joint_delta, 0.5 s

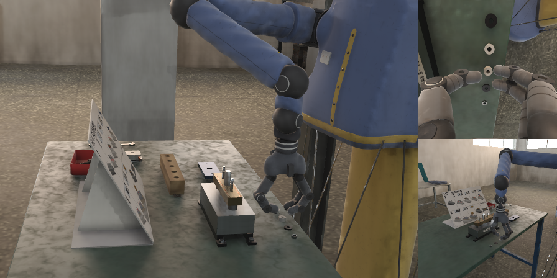R joints 98 -9 -109 108 -67 3 38, 472 268 26, -4 0 -100, -98 20 4, 20, tips 0 -22 158, 15 20 160, -15 21 160. Torso joints 725. Base. Camera 1184 1356 604, -39 -88 -29, -92 39 5

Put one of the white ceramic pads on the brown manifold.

R496497486496514493497501t500499500i500501500m500501500 B500500500
